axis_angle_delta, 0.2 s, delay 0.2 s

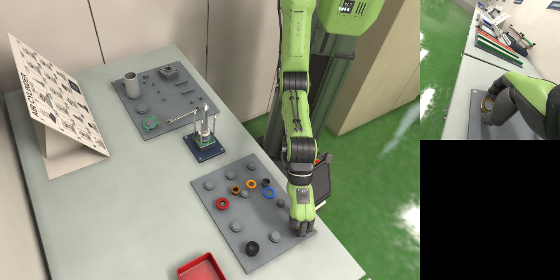R 639 -72 18, 0 0 -100, 98 22 0, 35, tips 15 21 125, 24 71 126, 6 71 126, -10 40 66. Base. Camera 1102 -274 881, -63 -8 -77, -16 99 3

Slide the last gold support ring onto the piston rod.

position: -0.1 0.0 0.0; rotation: -0.83 0.25 -0.50 0.1; gripper: 1.9; thumb: 0.0 0.5 -0.1; index: 0.0 -0.4 -0.1; middle: 0.0 -0.3 -0.1; ring: 0.0 0.0 -0.4
